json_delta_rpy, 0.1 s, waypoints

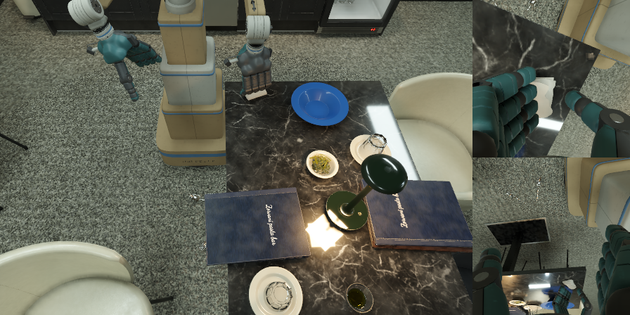R 349 -133 881, 5 37 -93, -99 15 0, 156, tips 0 -96 181, 43 93 184, 14 93 184, -14 93 184, -43 93 184. L 304 281 802, -9 -3 -100, -93 -36 10, 44, tips 0 36 180, 43 -34 184, 14 -34 184, -14 -34 184, -43 -34 184. Camera 1158 179 1630, -51 4 -86, 3 100 2

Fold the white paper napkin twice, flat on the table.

{"right": {"position": {"x": -0.4, "y": 0.0, "z": 0.1}, "thumb": {"thumb_x": 0.0, "thumb_y": 0.1, "thumb_z": 0.0}, "index": {"index_x": 0.0, "index_y": -0.1, "index_z": 0.0}, "middle": {"middle_x": 0.0, "middle_y": -0.1, "middle_z": 0.0}, "ring": {"ring_x": 0.0, "ring_y": -0.1, "ring_z": 0.0}, "little": {"little_x": 0.0, "little_y": -0.1, "little_z": 0.0}}, "left": {"position": {"x": -8.6, "y": -5.2, "z": -13.4}, "rotation": {"roll": 0.0, "pitch": -0.1, "yaw": 0.0}, "thumb": {"thumb_x": 0.0, "thumb_y": 1.0, "thumb_z": 0.0}, "index": {"index_x": 0.0, "index_y": 0.7, "index_z": 0.0}, "middle": {"middle_x": 0.0, "middle_y": 0.7, "middle_z": 0.0}, "ring": {"ring_x": 0.0, "ring_y": 0.7, "ring_z": 0.0}, "little": {"little_x": 0.0, "little_y": 0.7, "little_z": 0.0}}}
